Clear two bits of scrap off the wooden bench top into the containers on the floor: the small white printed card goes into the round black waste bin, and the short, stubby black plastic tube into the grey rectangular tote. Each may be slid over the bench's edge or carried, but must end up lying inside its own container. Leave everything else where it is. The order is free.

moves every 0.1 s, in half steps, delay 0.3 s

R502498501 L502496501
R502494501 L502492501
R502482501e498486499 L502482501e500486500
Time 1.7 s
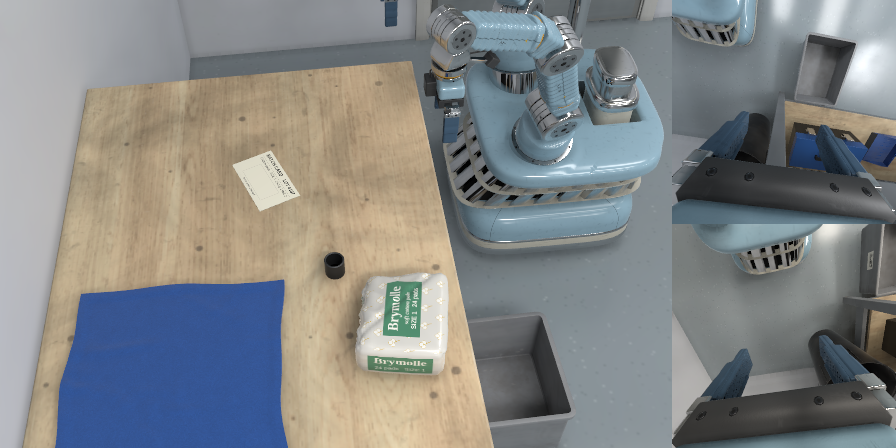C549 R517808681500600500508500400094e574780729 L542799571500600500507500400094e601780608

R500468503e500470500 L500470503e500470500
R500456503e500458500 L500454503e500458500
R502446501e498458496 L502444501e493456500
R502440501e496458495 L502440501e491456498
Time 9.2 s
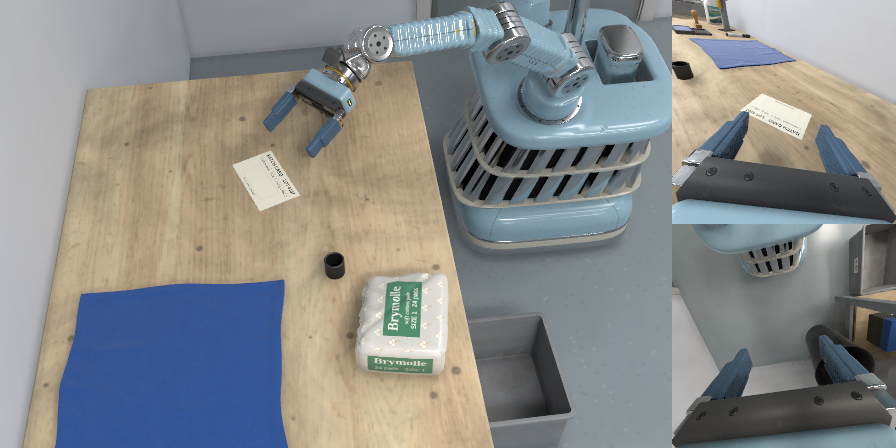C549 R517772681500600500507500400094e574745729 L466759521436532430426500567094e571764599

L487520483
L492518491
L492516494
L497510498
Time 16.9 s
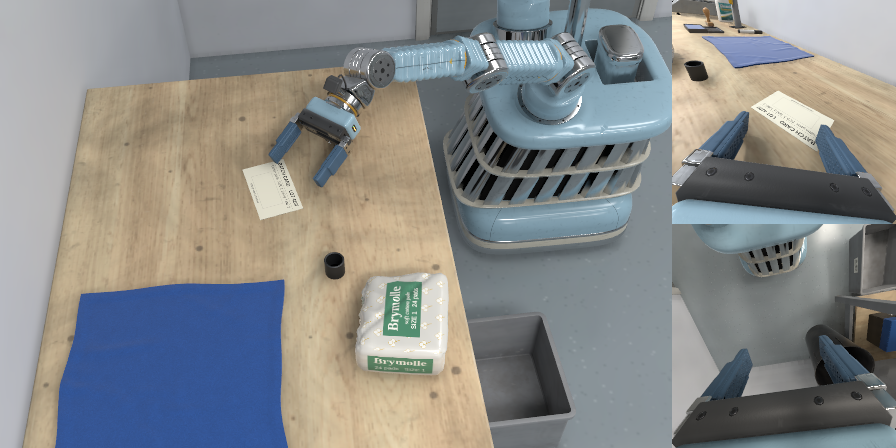C549 R517772681500600500507500400094e574745729 L469765507442535427423504564094e561778594

L506506502
hold
L506504502501500496500
L505504504
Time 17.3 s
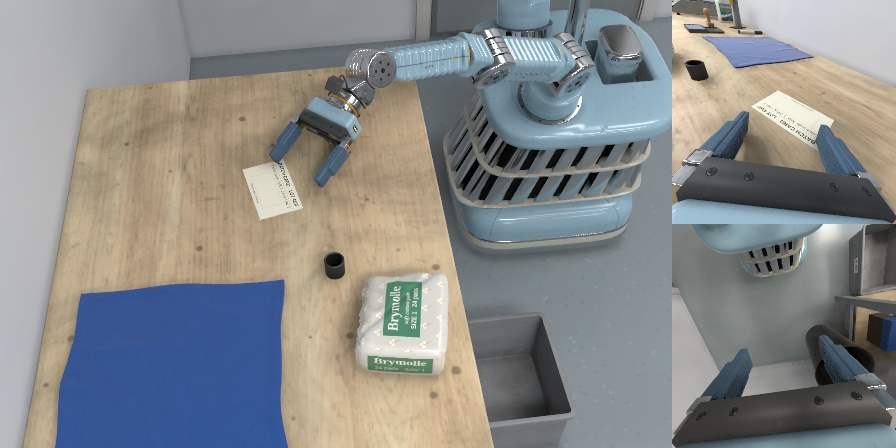C549 R517772681500600500507500400094e573745729 L469765507441535427423504564094e564775594

L505504504
L505504504
L506504502
L506504502
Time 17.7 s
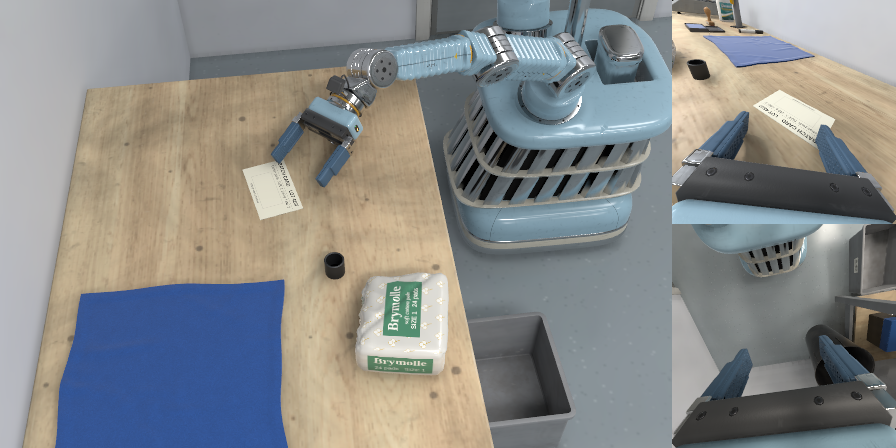C549 R517772681500600500507500400094e573745729 L470765508441535427423504564094e565774594

L506504502501500496500
L506504502
hold
L506506502
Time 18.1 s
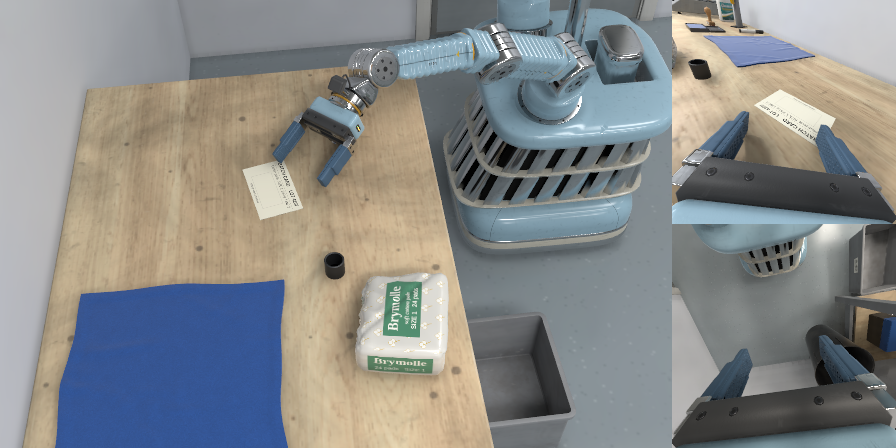C549 R517772681500600500507500400094e573745729 L471765508441535427423504564094e567772594

hold
L506504502
L506504502501500496500
hold
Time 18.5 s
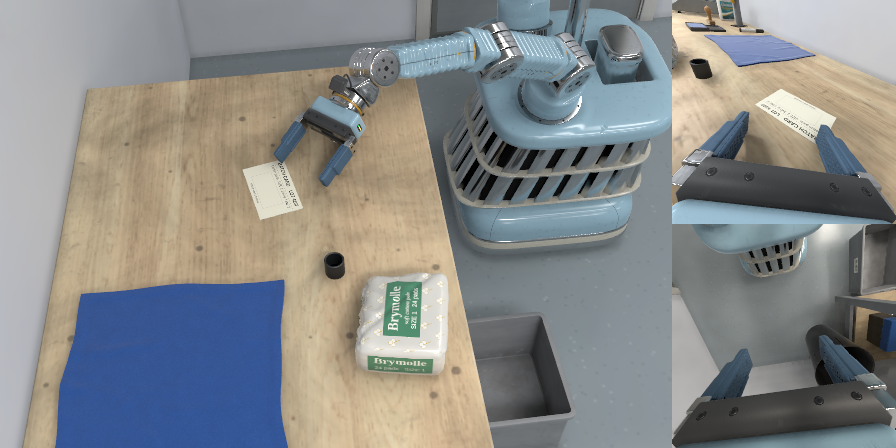C549 R517772681500600500507500400094e573745729 L471765508442536427423504564094e568771594

L506504502
L506504502
L506504502
L506506502
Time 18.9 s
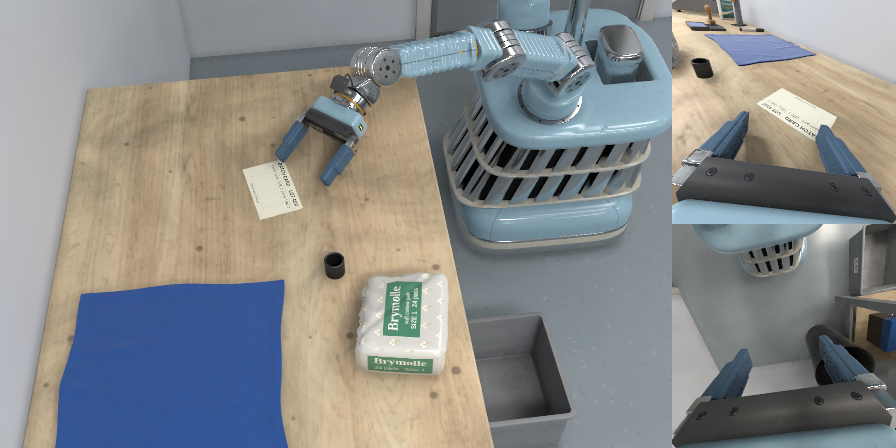C549 R517772681500600500507500400094e573745729 L472765508442536427423504564094e568771594

L506504502
L506504502501500496500
L506504502
L506504502
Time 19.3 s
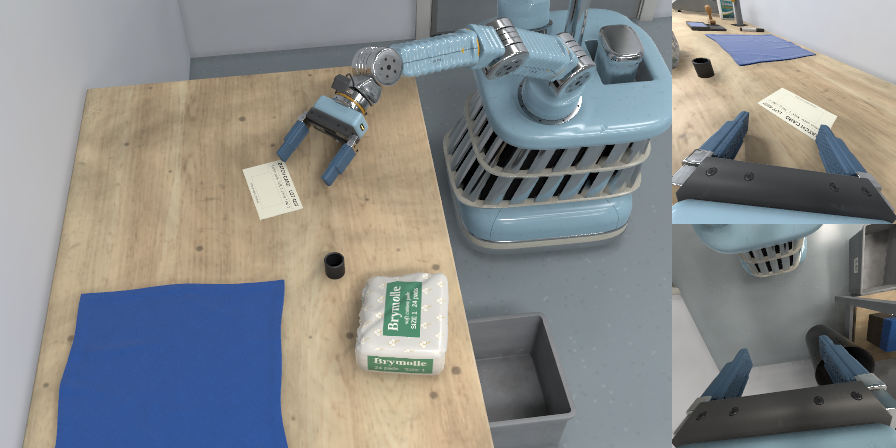C549 R517772681500600500507500400094e573745729 L473765508442536427423504564094e569770594

hold
hold
L509504502
L510504503
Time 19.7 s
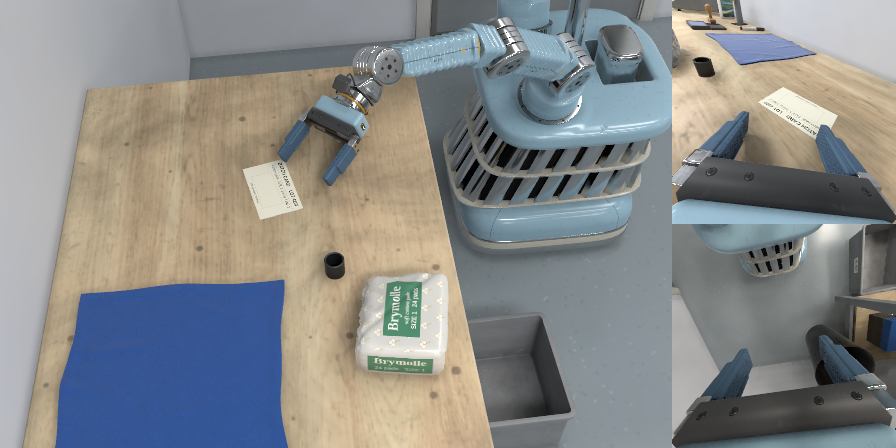C549 R517772681500600500507500400094e573745729 L473765508442537428423504564094e570769594

L513502502501500496500
L513502502
L515502503
L513500502
hold
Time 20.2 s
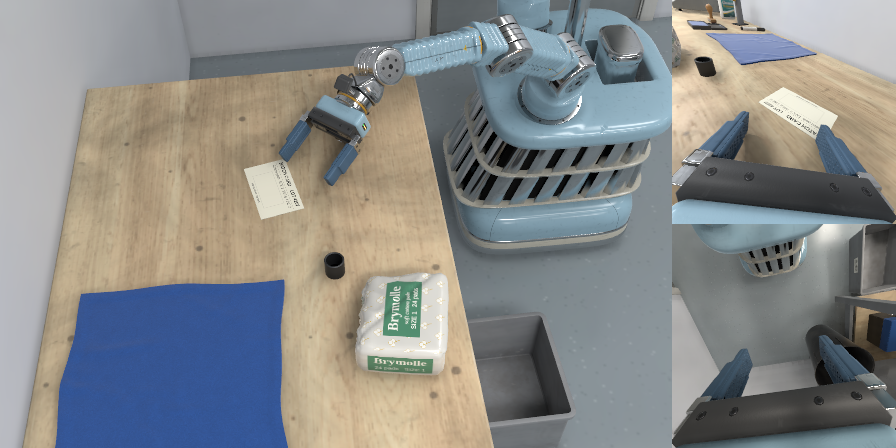C549 R517772681500600500507500400094e574745729 L474766508442537428423503564094e571768594

hold
hold
L511500506
L517500510500502497500
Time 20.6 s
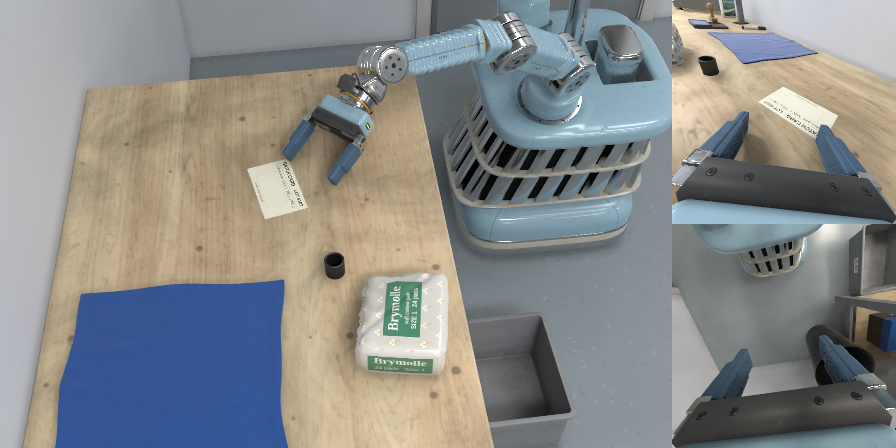C549 R517772681500600500507500400094e574745729 L475765508442537428423504564094e573766594

L525500516500504497500
L529502521500504497500
L532502524500506497500
L534502525
L535502523500506497500
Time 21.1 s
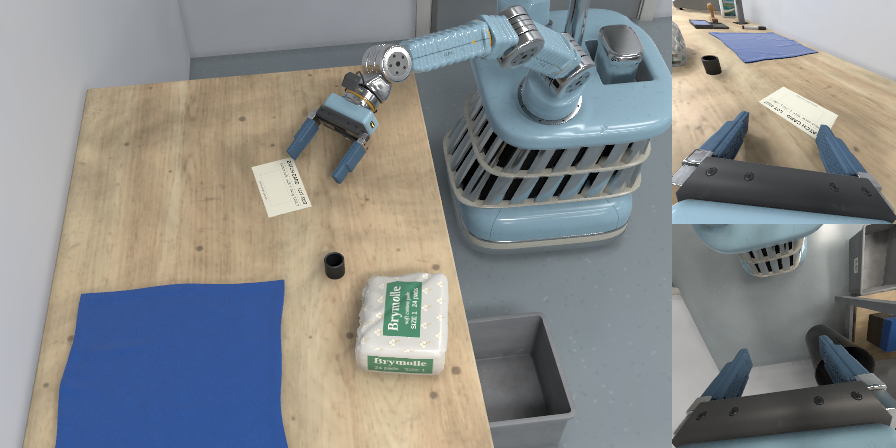C549 R517772681500600500507500400094e574745729 L478765510441537428424504565094e580760595

L535502526501506496500
L537502527502506497500
L537502527502508497500
L539502529501508496500
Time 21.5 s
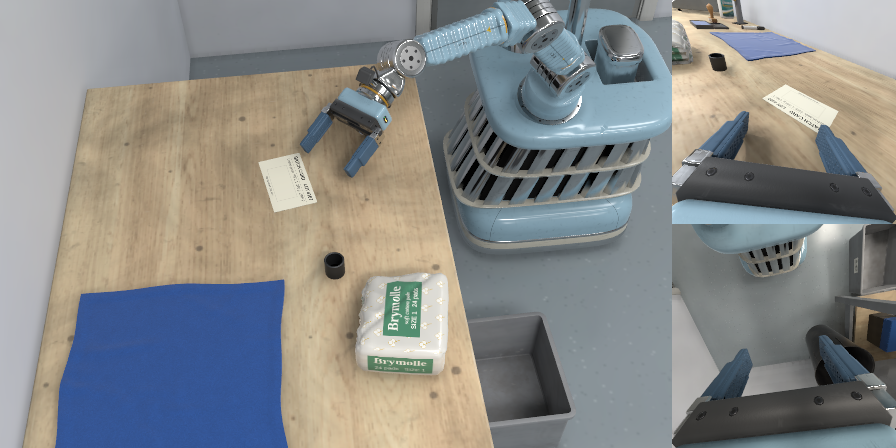C549 R517772681500600500507500400094e573745729 L483765514439537430426504567094e586755597

L537502530502508494500
L537502530502508494500
L534502528
L537502527500506497500
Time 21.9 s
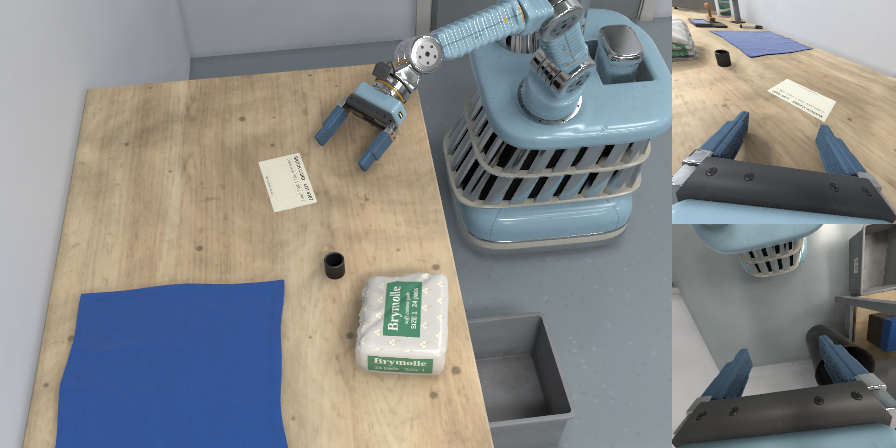C549 R517772681500600500507500400094e574745729 L490765518437537432428503569094e595750600

L536502529500508497500
L537502527501508496500
L534502528501508496500
L534502528501506496500
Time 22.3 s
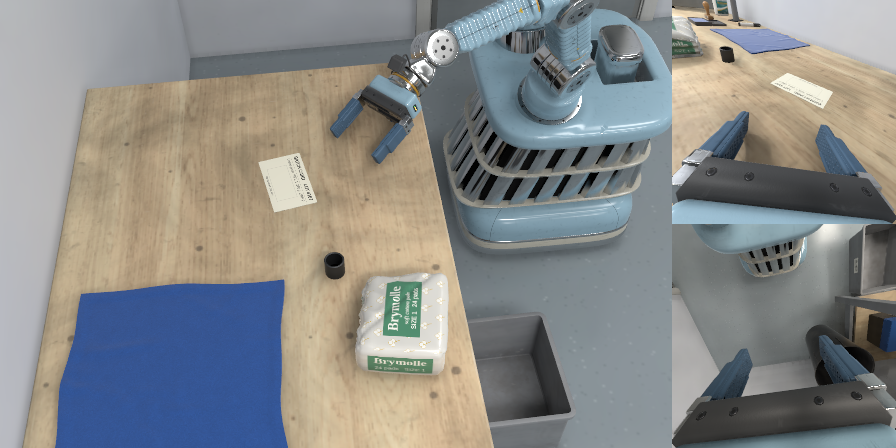C549 R517772681500600500507500400094e573745729 L496765522435537434430504571094e603746604

L537502530502508494500
L537502530502508494500
L533502527
L526502522500506497500
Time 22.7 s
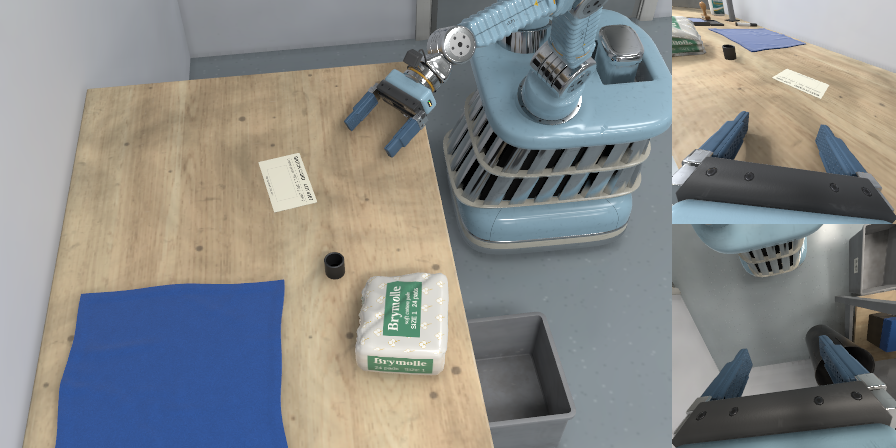C549 R517772681500600500507500400094e573745729 L502765526432537436433504574094e610743607

L523502519
L517502515
hold
L504502508
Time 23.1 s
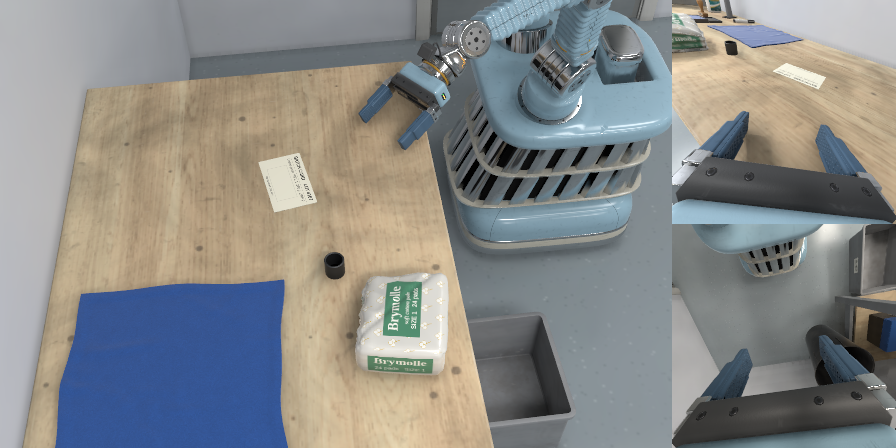C549 R517772681500600500507500400094e573745729 L509765531430538439436504576094e617741612

hold
hold
L485488494500498497500
L465476479500496497500
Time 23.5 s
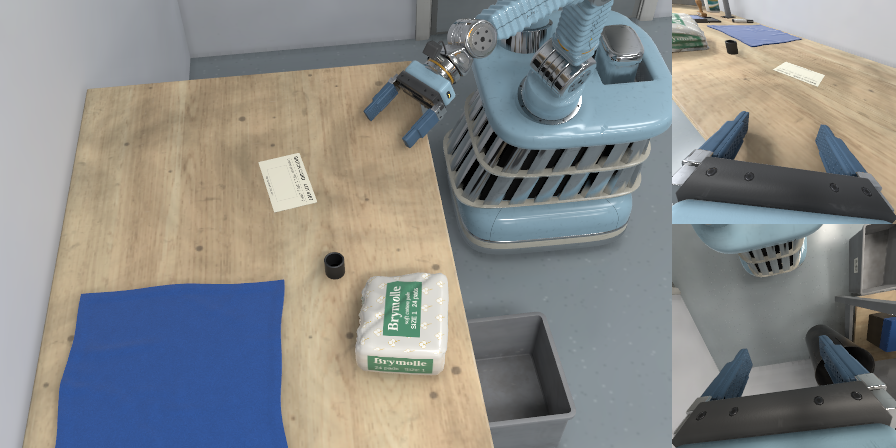C549 R517772681500600500507500400094e573745729 L510765532430538440436504577094e618741612

L440476463498492499500
L426486453499488502500
L418494447499486502500
L419494445499488502500
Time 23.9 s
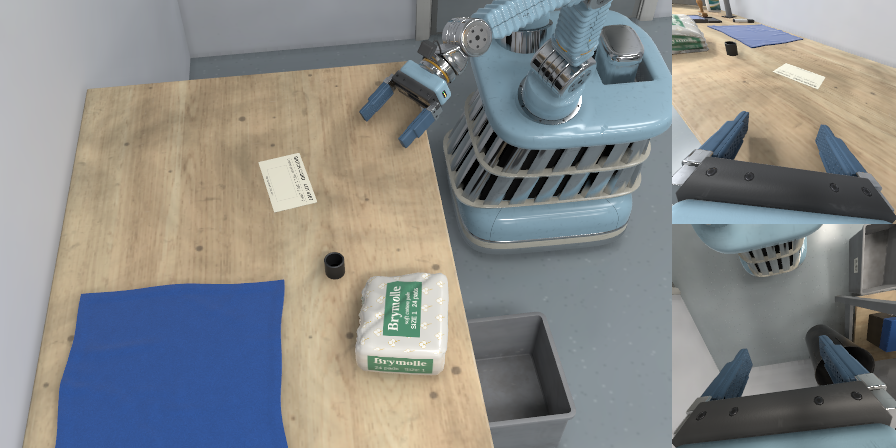C549 R517772681500600500507500400094e573745729 L507764530431539439435505576094e614742610

L424494449496488502500
L433496453496488502500
L449500468498492503500
L468504479
